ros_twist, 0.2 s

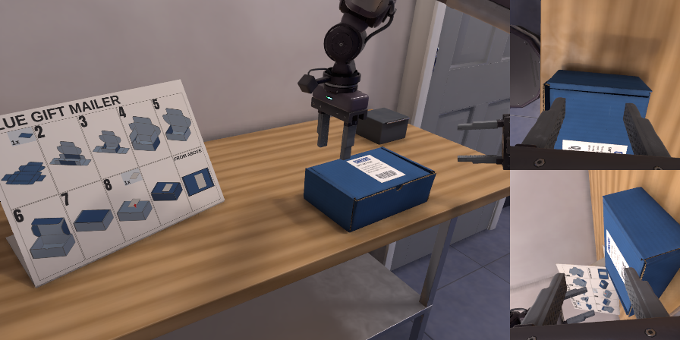R 417 -129 158, 86 46 -22, -26 3 -96, 60. L 546 144 172, 1 0 -100, 99 -10 1, 60. Base. Camera 52 712 498, 71 -53 -46, -59 -80 1

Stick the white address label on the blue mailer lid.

finished: true
